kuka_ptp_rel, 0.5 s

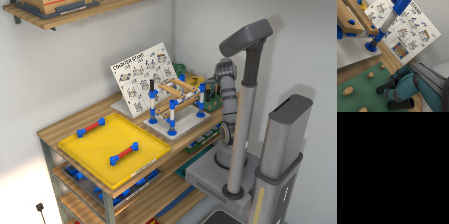R joints 32 36 -26 87 60 56 -94, 445 -331 65, 0 0 -100, 99 13 0, 14, tips 13 25 104, 18 52 106, 3 49 105. Torso joints 460. Base. Camera -541 1062 1097, 56 -60 -57, -73 -68 0

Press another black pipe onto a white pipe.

PTP_REL {A1 -2.47, A2 -5.30, A3 -2.54, A4 -1.15, A5 -4.58, A6 2.53, A7 8.02}
GRIP(0.0)
SET_thumb({thumb_x 0.2, thumb_y 3.5, thumb_z -1.0})
SET_index({index_x 0.3, index_y -2.7, index_z -0.6})
SET_middle({middle_x 0.5, middle_y -1.2, middle_z -0.2})
